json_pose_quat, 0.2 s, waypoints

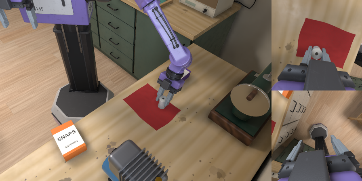R 419 -12 322, 0 0 -100, 0 -100 0, 94. L 524 537 43, 26 -22 -94, -65 -76 0, 33. Camera 1099 400 763, -66 2 -75, -2 100 4
{"right": {"position": [0.419, -0.012, 0.322], "rotation": [0.000, -1.000, 0.000, 0.000], "gripper": 0.094}, "left": {"position": [0.524, 0.537, 0.043], "rotation": [0.061, 0.925, -0.338, 0.165], "gripper": 0.033}}

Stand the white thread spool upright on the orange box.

{"left": {"position": [0.525, 0.538, 0.043], "gripper": 0.023}}
